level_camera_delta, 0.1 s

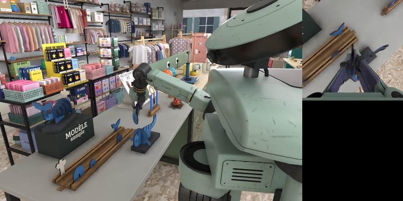R -82 399 988, -17 91 38, 91 0 42, 5. Base. Camera 586, 0 33 94, 100 1 0

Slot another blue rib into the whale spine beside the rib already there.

R511494489500481500495
